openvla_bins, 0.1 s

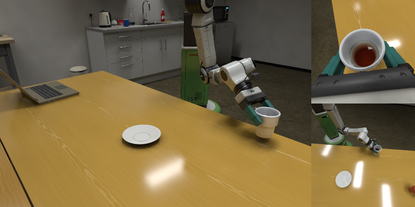R 397 54 849, 43 80 -43, -86 22 -45, 82. Camera 1202, -3 -92 -39

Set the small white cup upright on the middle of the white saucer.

111 122 127 129 134 132 197
